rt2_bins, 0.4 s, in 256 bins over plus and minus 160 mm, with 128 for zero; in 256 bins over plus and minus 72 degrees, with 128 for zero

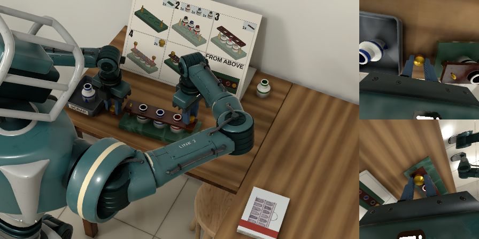R 509 -158 91, 0 0 -100, -99 14 0, 26. L 461 89 25, 0 0 -100, 0 -100 0, 26. Base. Camera -505 -719 1412, 56 33 -76, 52 -85 2

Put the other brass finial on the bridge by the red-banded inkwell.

0 128 128 128 128 128 128 161 128 128 128 128 128 128 205 128 128 128
